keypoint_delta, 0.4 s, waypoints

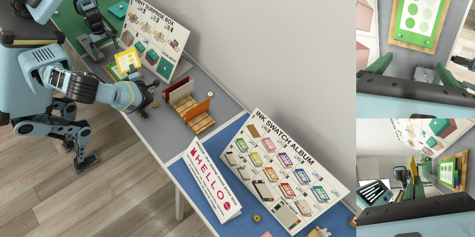R -215 1005 923, -31 6 95, 20 98 1, 1. L -380 1104 1123, 16 97 -20, -79 0 -61, 110. Base. Camera 1168, 0 84 54, 100 0 0

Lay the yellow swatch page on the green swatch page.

R492540579441534467436526461 L500500500
